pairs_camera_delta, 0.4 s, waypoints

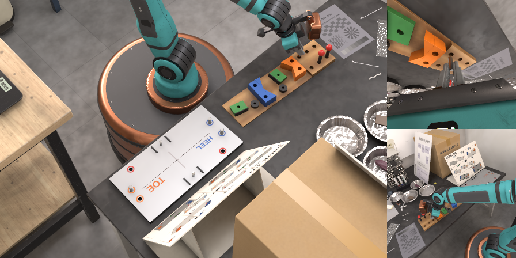R 361 -268 1847, 51 42 75, -4 -86 51, 10. Camera 1528, -4 -51 -86

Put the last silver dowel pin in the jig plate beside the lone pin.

position x=-110 y=+72 z=-94 rotation rx=+0.8 ry=+10.8 rz=+18.0 grip=-10
